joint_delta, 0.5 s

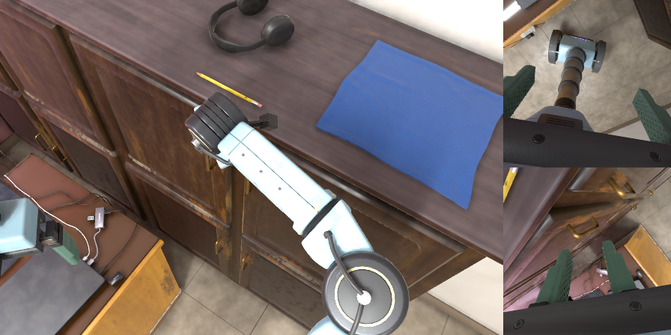R joints -51 139 59 81 -82 73 -68, 591 -319 1418, 45 -10 -89, -87 -25 -42, 34. L joints 131 4 -84 70 -52 110 -105, 356 -23 1556, 0 0 -100, 0 -100 0, 110. Torso joints 530. Camera 149 -255 2054, 50 -14 -85, -21 -98 4

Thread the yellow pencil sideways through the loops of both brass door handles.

R500466537423613502542500 L500500500499500500500500
